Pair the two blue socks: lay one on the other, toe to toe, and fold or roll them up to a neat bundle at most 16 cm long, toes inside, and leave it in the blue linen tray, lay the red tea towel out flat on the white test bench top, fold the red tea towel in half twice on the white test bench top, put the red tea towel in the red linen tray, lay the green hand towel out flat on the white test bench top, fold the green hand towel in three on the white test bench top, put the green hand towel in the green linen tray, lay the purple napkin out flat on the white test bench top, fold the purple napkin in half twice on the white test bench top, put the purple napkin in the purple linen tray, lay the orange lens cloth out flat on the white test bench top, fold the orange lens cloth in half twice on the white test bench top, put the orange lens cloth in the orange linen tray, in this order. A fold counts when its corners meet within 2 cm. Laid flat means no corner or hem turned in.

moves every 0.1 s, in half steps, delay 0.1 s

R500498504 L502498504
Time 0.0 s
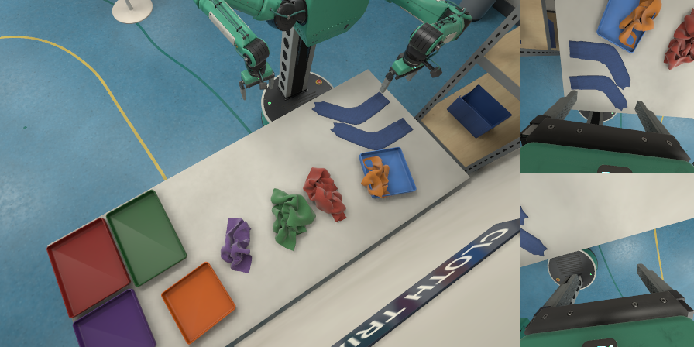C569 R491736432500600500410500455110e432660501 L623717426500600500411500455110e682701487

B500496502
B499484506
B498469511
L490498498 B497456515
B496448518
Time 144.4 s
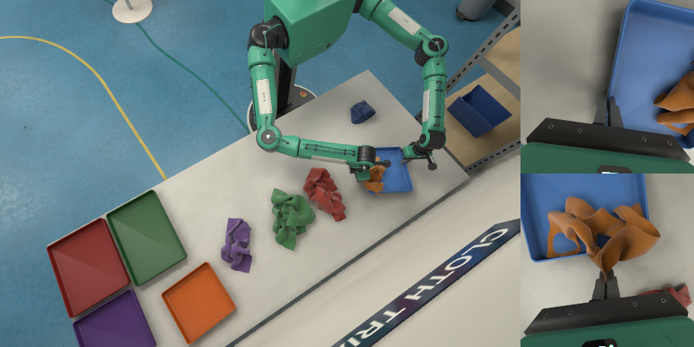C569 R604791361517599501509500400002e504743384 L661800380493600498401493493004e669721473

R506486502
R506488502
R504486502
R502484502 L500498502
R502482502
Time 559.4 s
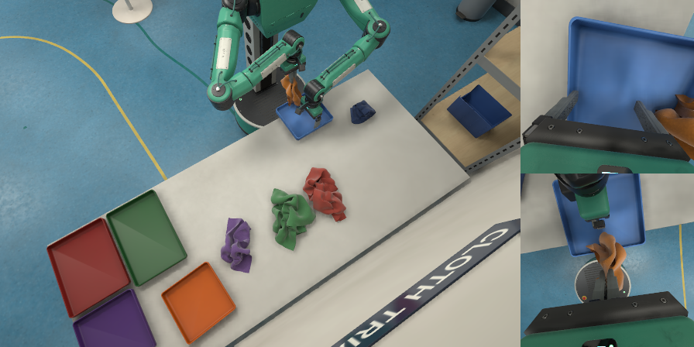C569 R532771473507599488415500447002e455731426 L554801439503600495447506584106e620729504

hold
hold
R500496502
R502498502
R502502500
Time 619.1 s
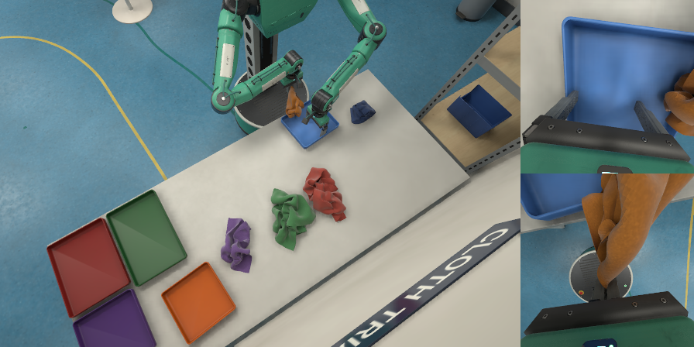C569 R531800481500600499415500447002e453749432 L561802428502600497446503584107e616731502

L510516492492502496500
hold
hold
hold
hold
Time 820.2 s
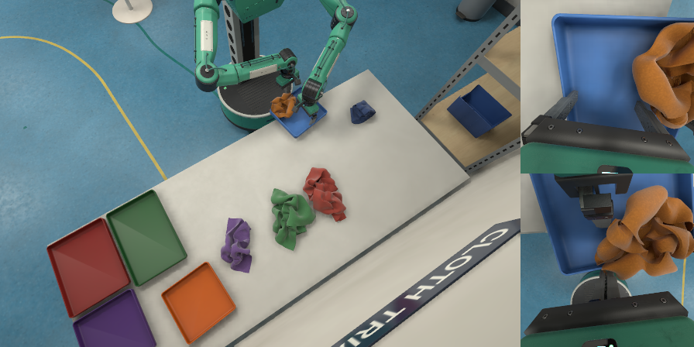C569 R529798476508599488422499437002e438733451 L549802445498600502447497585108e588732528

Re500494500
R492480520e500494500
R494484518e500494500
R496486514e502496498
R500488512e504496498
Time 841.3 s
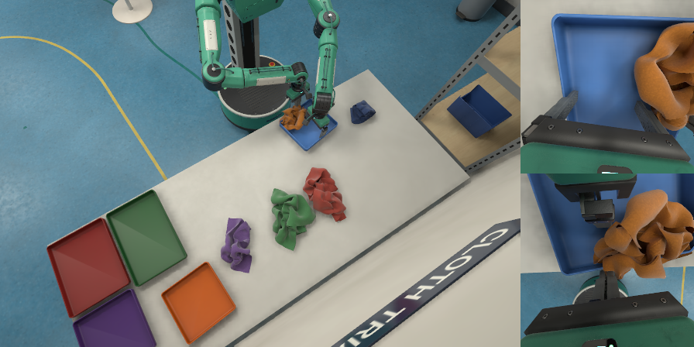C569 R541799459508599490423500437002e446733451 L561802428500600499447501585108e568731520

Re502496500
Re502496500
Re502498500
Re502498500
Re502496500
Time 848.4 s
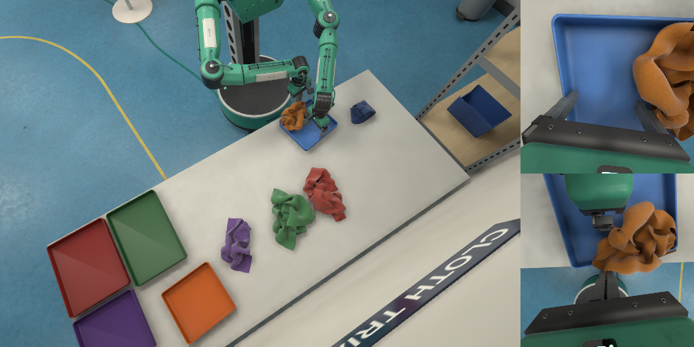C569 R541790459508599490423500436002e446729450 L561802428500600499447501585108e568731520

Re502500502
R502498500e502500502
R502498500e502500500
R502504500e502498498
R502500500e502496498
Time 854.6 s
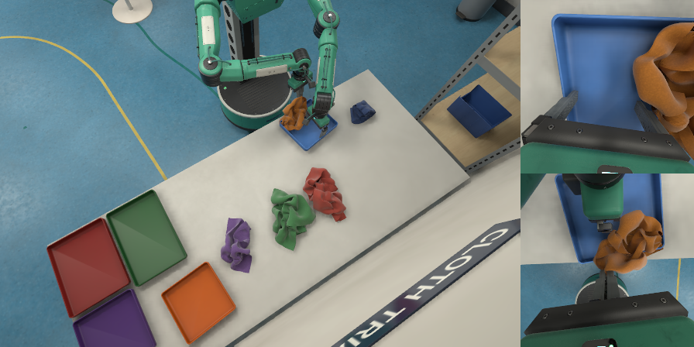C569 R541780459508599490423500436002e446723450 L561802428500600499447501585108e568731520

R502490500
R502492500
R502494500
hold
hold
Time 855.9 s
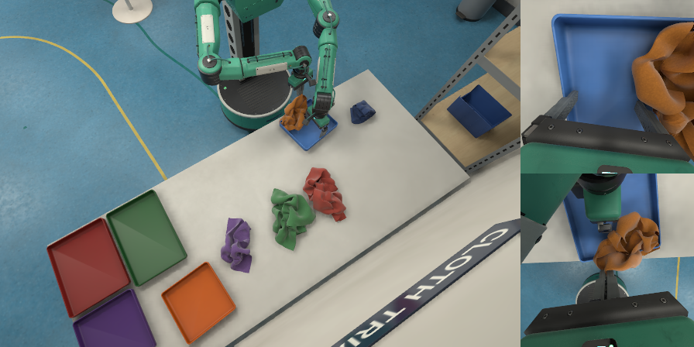C569 R541776459508599490423500436002e445721449 L561802428500600499447501585108e568731520

R502494500
hold
R502498500
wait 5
R502498500
R502496500
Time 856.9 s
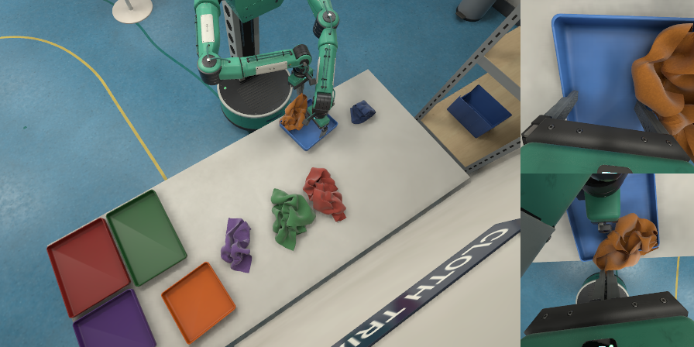C569 R541775459508599490423500436002e445720449 L561802428500600499447501585108e568731520

R502492500
R502490502
R502490502
R502494500
hold
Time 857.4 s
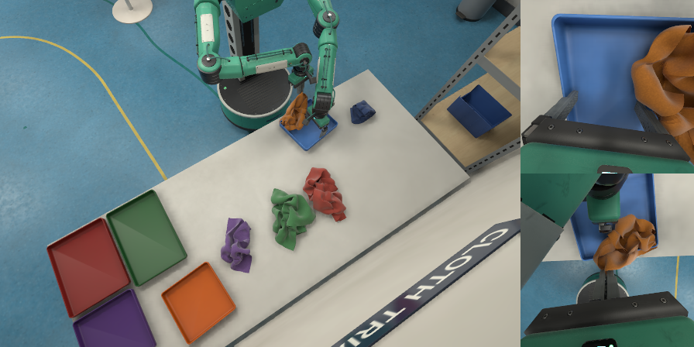C569 R541773459508599490423500436002e445719449 L561802428500600499447501585108e568731520

hold
hold
R502498500
R502494500
R502490500
R500490502
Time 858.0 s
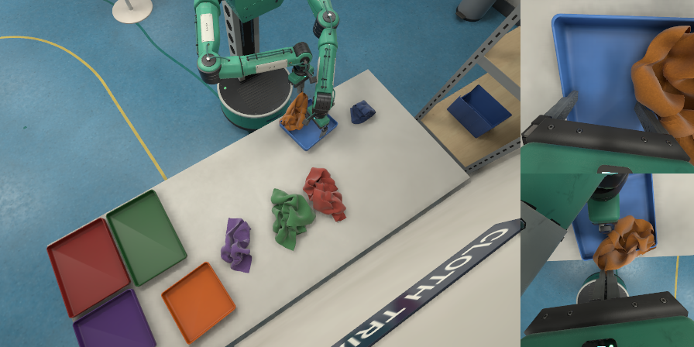C569 R541772459508599490423500436002e445719449 L561802428500600499447501585108e568731520

R500492502
R502494500
hold
hold
hold
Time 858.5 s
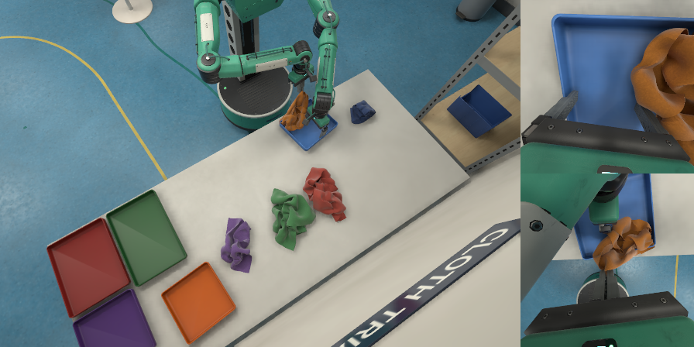C569 R541770459508599490423500436002e445718449 L561802428500600499447501585108e568731520

hold
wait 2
R494498494
R484496486
R472494478
R466494472
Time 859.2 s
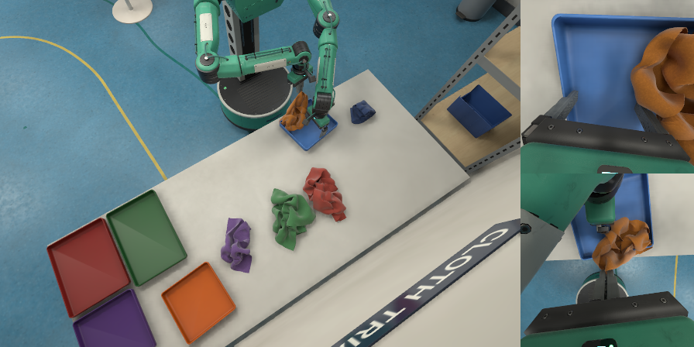C569 R538770457508599490423500436002e441718449 L561802428500600499447501585108e568731520

R462494468e458492498
R462494468e460492500
R462494470e460496500 Le516520508
R464496472e462498502
R470498478e468502502
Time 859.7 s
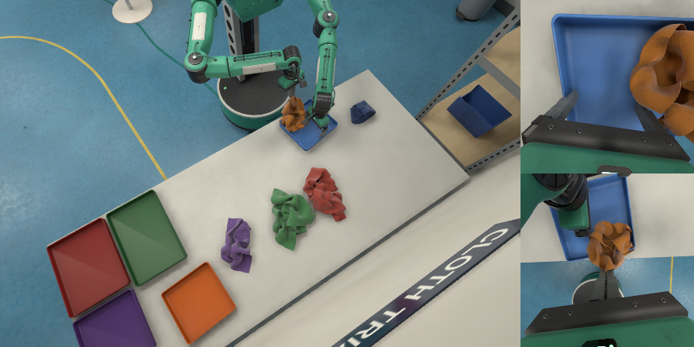C569 R529768450508599490423500436002e432716449 L561802428500600499447501585108e567731520

R480496484e478496500
R490498492 Le522524510
R498498496
hold
hold
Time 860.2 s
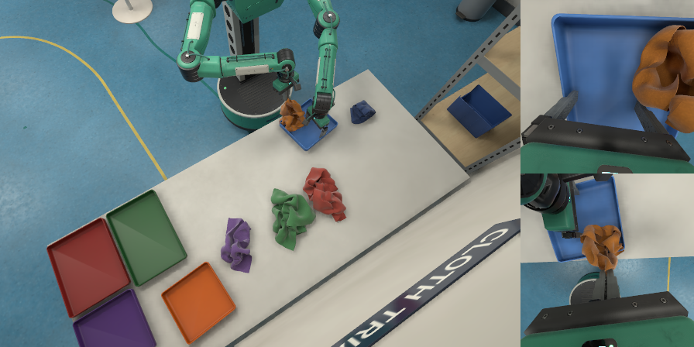C569 R524767446508599490423500436002e427715449 L561802428500600499447501585108e568731520

hold
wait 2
R502496500
R502492500
R502488500
R502486500
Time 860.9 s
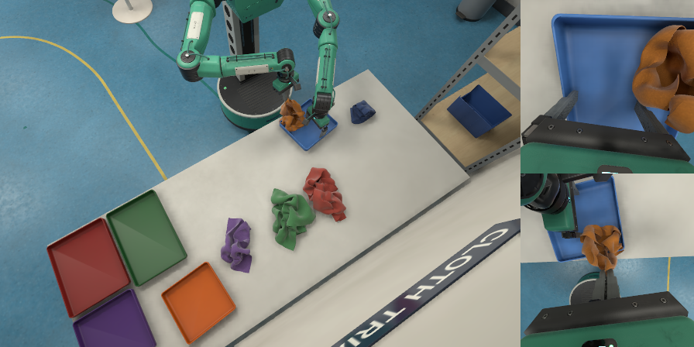C569 R524767446508599490423500436002e427715449 L561802428500600499447501585108e568731520

R502488500
R502490500
hold
hold
hold
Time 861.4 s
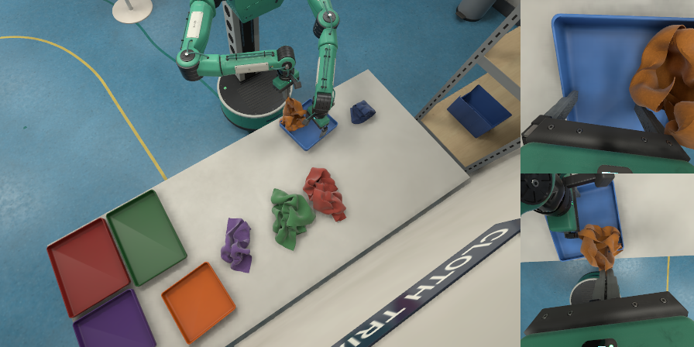C569 R524764446508599490423500436002e427714449 L561802428500600499447501585108e568731520

hold
hold
hold
R502496500
R502492500
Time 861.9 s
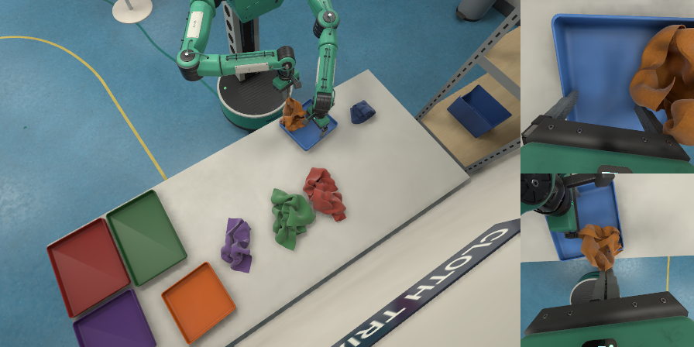C569 R524764446508599490423500436002e427714449 L561802428500600499447501585108e568731520

R502488500
R502486500
R502486500
R502488500
hold
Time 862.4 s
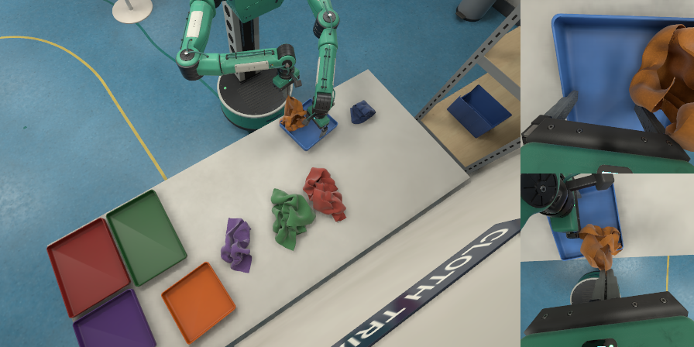C569 R524761446508599490423500436002e427712449 L561802428500600499447501585108e568731520

hold
hold
hold
hold
hold
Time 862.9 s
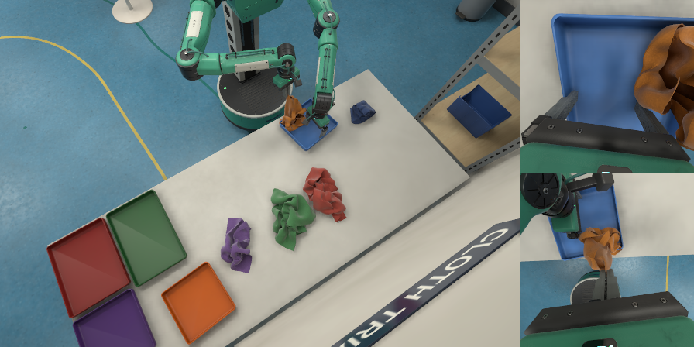C569 R524761446508599490423500436002e427712449 L561802428500600499447501585108e568731520

R502494500
R502490500
R502486500
R502484500
R502484500
R504486502
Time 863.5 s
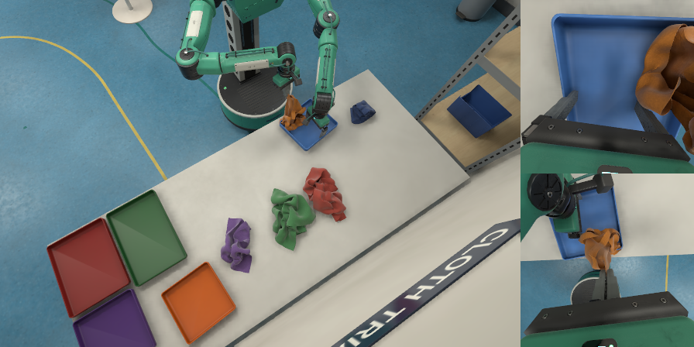C569 R524759446508599490423500436002e427711449 L561802428500600499447501585108e568731520

R502490502
hold
hold
hold
hold
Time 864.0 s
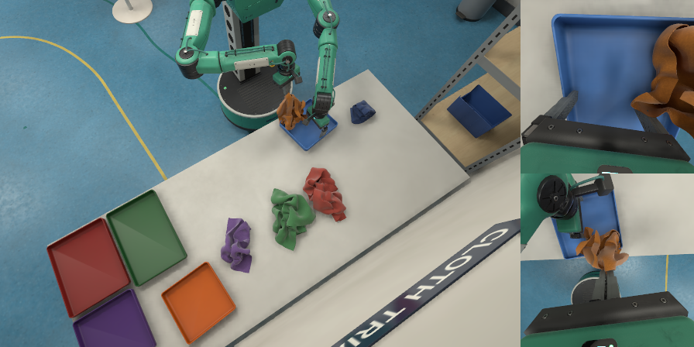C569 R524757446508599490423500436002e427711449 L561802428500600499447501585108e568731520

hold
hold
R504496500
R504492500
R502488500
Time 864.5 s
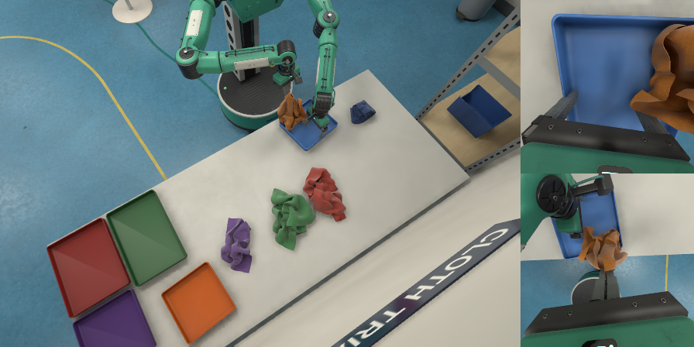C569 R524756446508599490423500436002e428710449 L561802428500600499447501585108e568731520

R502486500
R502488500
R502490500
hold
hold
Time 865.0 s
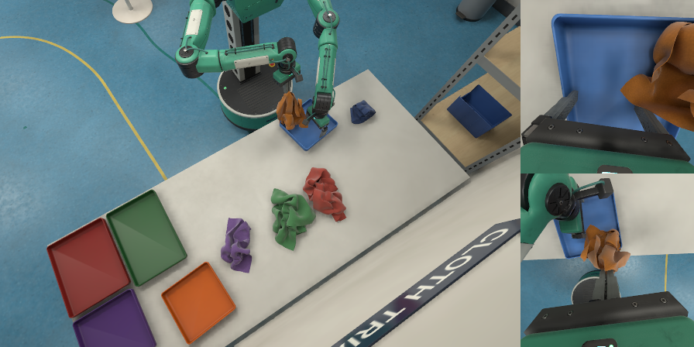C569 R524753446508599490423500436002e428709449 L561802428500600499447501585108e568731520

hold
hold
hold
hold
R502496500
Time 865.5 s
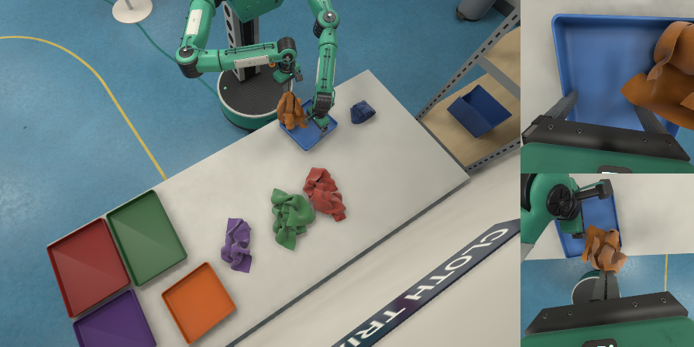C569 R524753446508599490423500436002e428709449 L561802428500600499447501585108e568731520

R504492500
R504488500
R502486500
R502488500
R502490498
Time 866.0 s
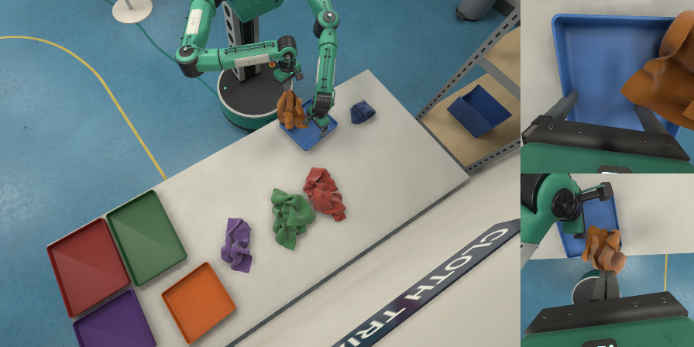C569 R524751446508599490423500436002e428708449 L561802428500600499447501585108e568731520

hold
R502498500
hold
hold
hold
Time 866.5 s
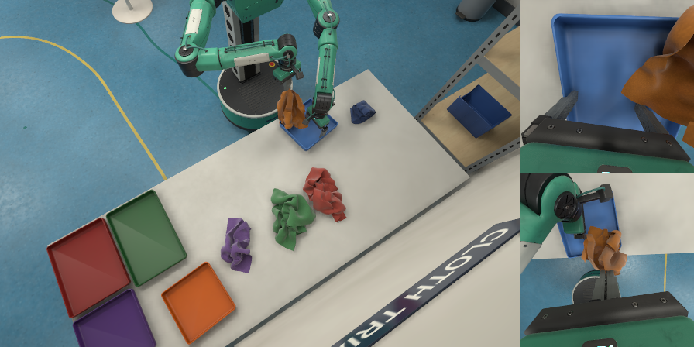C569 R524750446508599490423500436002e428708449 L561802428500600499447501585108e568731520

hold
hold
hold
R502496500
R502492500
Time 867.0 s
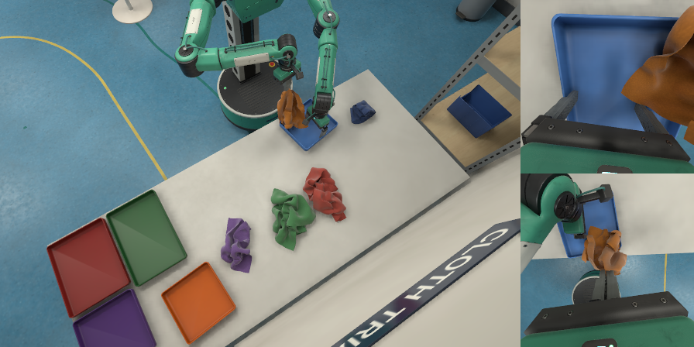C569 R524750446508599490423500436002e428708449 L561802428500600499447501585108e568731520

R502488500
R502484500
R502484502
R502490502
R502494500
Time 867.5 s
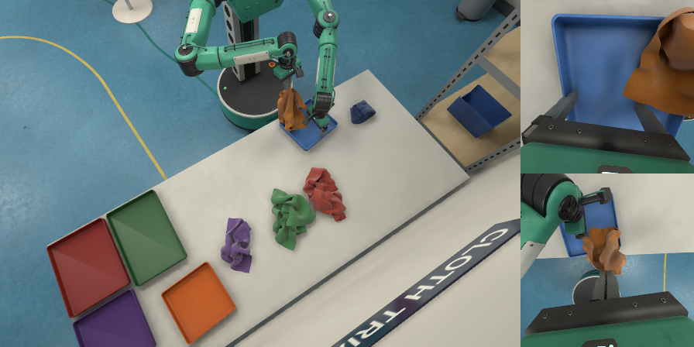C569 R524747446508599490423500436002e428706449 L561802428500600499447501585108e568731520

hold
hold
hold
hold
hold
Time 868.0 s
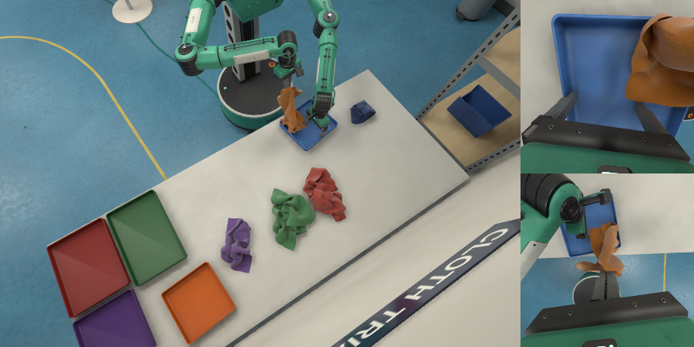C569 R524746446508599490423500436002e428706449 L561802428500600499447501585108e568731520

hold
R502498500
R502494500
R502488500
R504486500
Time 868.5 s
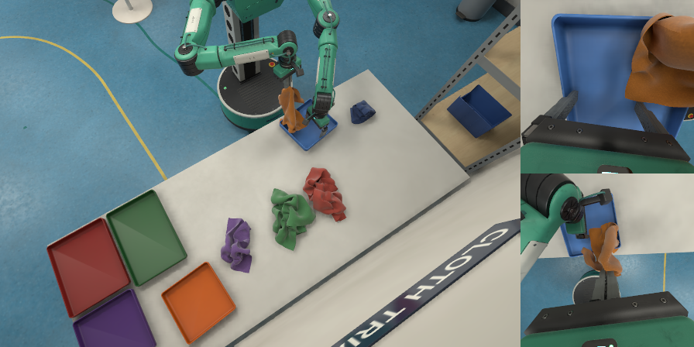C569 R524745446508599490423500436002e428706449 L561802428500600499447501585108e568731520

R504488500
R502490500
hold
hold
hold
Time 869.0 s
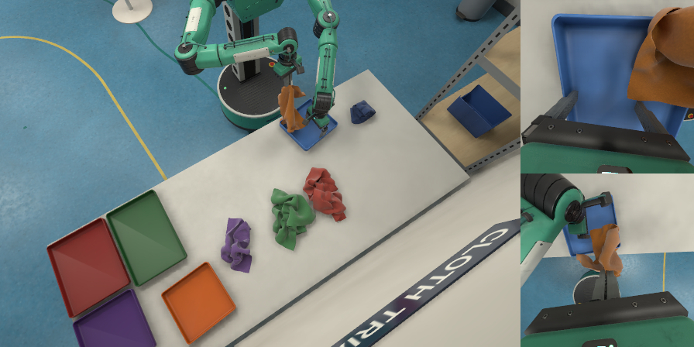C569 R524743446508599490423500436002e429705449 L561802428500600499447501585108e568731520

hold
hold
hold
R502496500
R502492500
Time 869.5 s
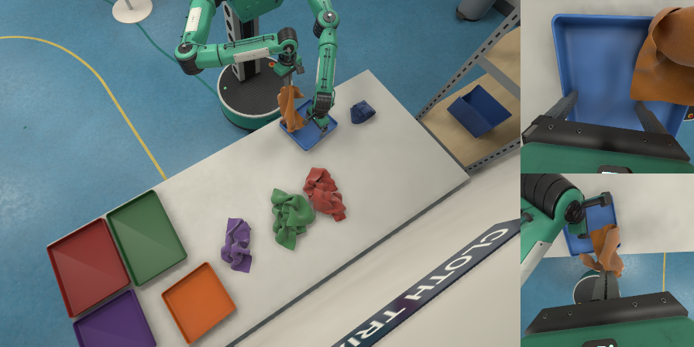C569 R524743446508599490423500436002e428705449 L561802428500600499447501585108e568731520

R504488500
R504486500
R502486500
R500490500
hold
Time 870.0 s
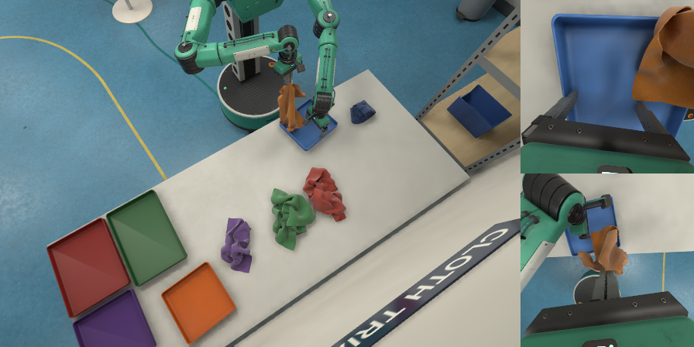C569 R524740446508599490423500436002e429704449 L561802428500600499447501585108e568731520

R502498500
hold
hold
hold
hold
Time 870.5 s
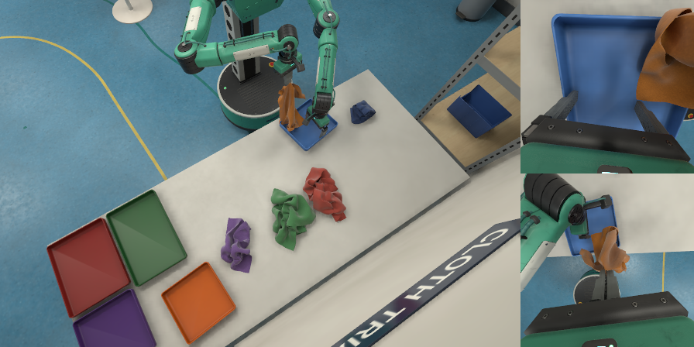C569 R524740446508599490423500436002e429703449 L561802428500600499447501585108e568731520

hold
R502496500
R502492500
R504486500
R504484500
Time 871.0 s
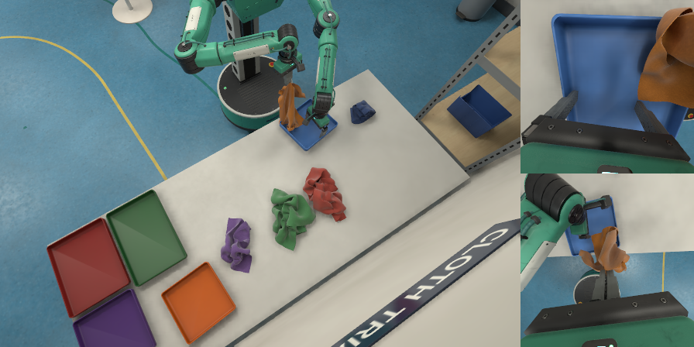C569 R524739446508599490423500436002e429703449 L561802428500600499447501585108e568731520

R502484500
R502488500
hold
hold
hold
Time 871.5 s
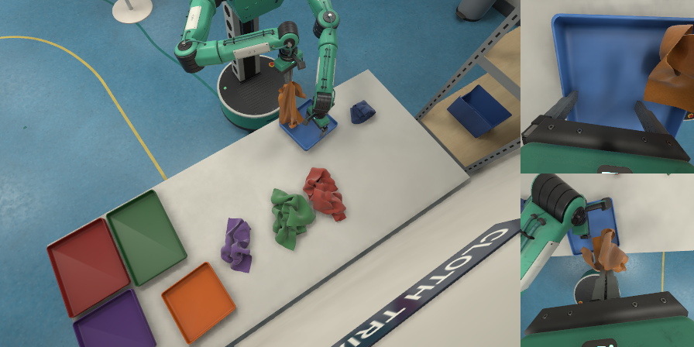C569 R524736446508599490423500436002e429702449 L561802428500600499447501585108e568731520

hold
hold
hold
R502494500
R502490500
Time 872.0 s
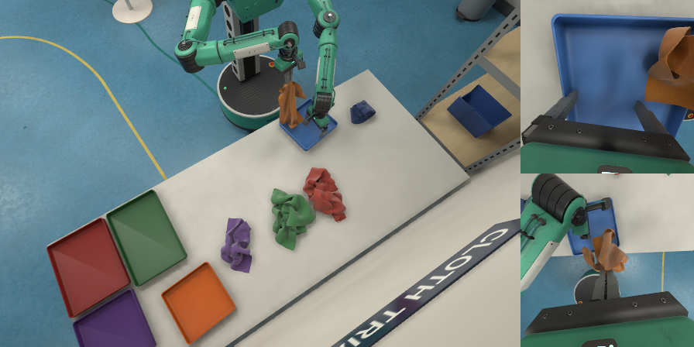C569 R524736446508599490423500436002e429702449 L561802428500600499447501585108e568731520

R502490500
R502490502
hold
hold
hold
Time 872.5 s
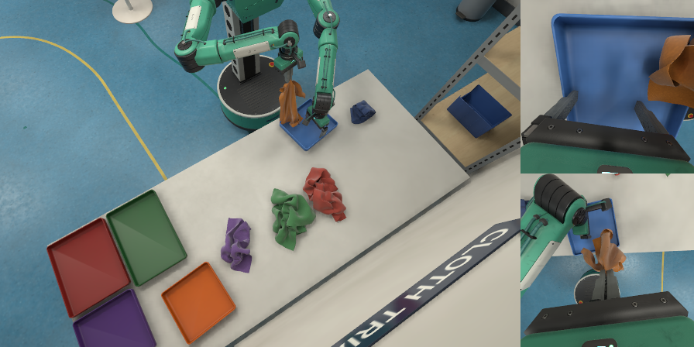C569 R524735446508599490423500436002e430702449 L561802428500600499447501585108e568731520

hold
hold
hold
R502492500
R502490500
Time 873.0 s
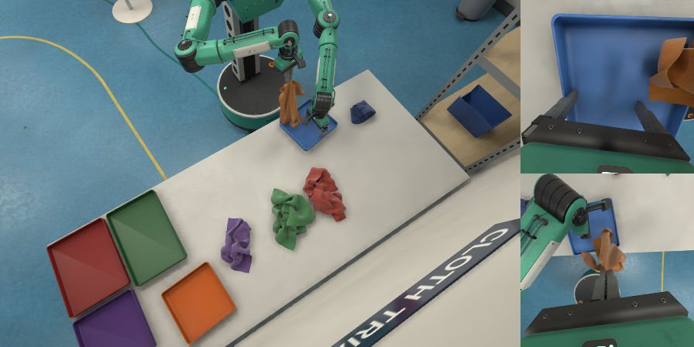C569 R524735446508599490423500436002e430702449 L561802428500600499447501585108e568731520

R502488500
R504488500
hold
R502496502
hold
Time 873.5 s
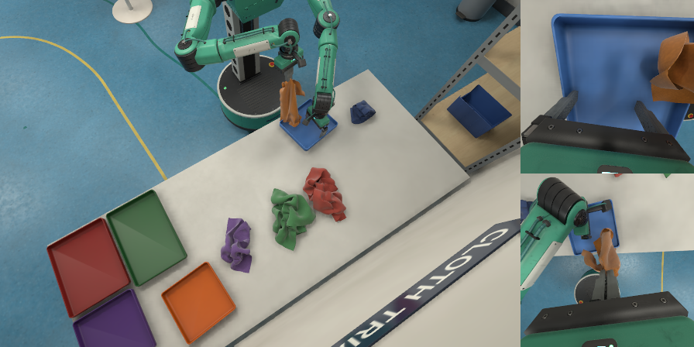C569 R524733446508599490423500436002e430701449 L561802428500600499447501585108e568731520

hold
hold
hold
hold
R502492500
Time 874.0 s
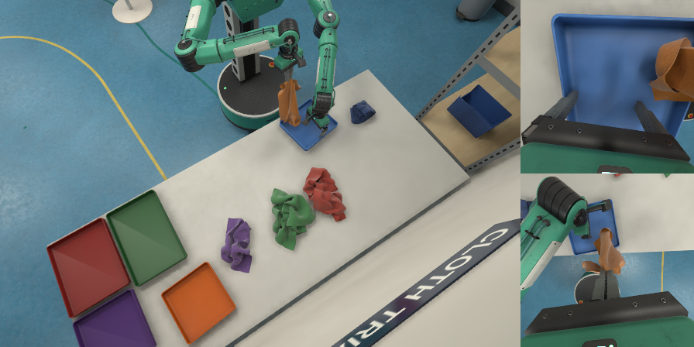C569 R524733446508599490423500436002e430701449 L561802428500600499447501585108e568731520

R502490500
R502488500
R502492502
R502494502
R502494500
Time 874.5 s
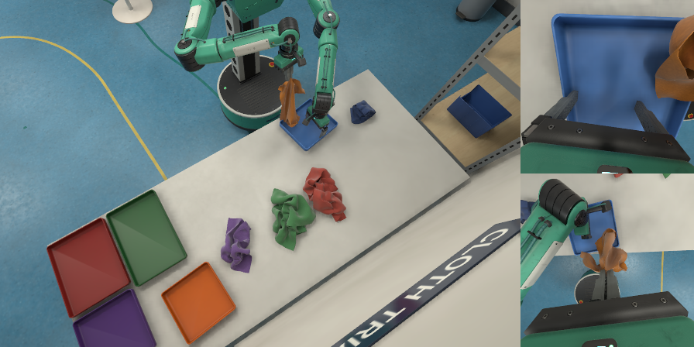C569 R524732446508599490423500436002e430700450 L561802428500600499447501585108e568731520

hold
hold
hold
hold
hold
